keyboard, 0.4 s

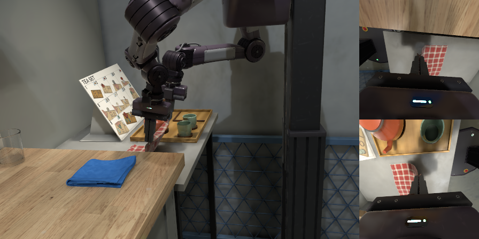R -68 384 1287, -17 98 4, 96 18 -23, 2. L -123 386 1062, -17 98 4, -96 -18 23, 2. Base. Camera 515, -2 30 95, 100 7 0

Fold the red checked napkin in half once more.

R> d52 f56 s12 k2 l6 x1 L> d52 f56 s12 k2 l6
